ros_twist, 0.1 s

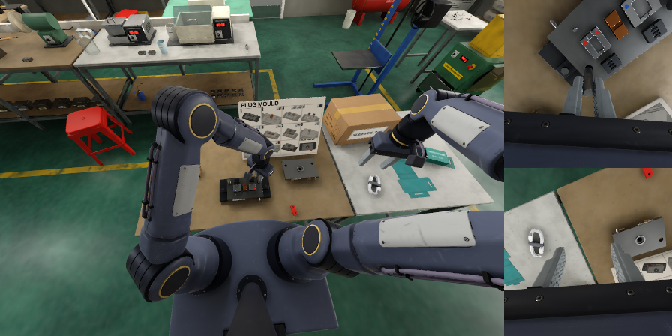R 290 -428 318, 0 0 -100, 27 96 0, 58. L 388 -72 99, 0 0 -100, 71 71 0, 13. Base. Camera 39 -8 786, 50 -4 -86, -9 -100 0

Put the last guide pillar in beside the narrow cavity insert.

right_twist: {linear: {x: 0.000, y: 0.000, z: 0.000}, angular: {x: 0.00, y: 0.00, z: 0.00}}
right_gripper: {position: 0.058}
left_twist: {linear: {x: 0.005, y: 0.006, z: -0.024}, angular: {x: 0.00, y: 0.00, z: 0.00}}
left_gripper: {position: 0.008}
cmd_vel: {linear: {x: 0.000, y: 0.000}, angular: {z: 0.00}}
